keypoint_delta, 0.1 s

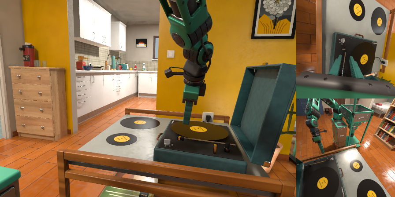R 159 184 656, 4 89 45, 27 -45 85, 32. Camera 963, 1 17 99, 100 -3 0

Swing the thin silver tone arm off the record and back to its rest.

R499497499500501500500501500
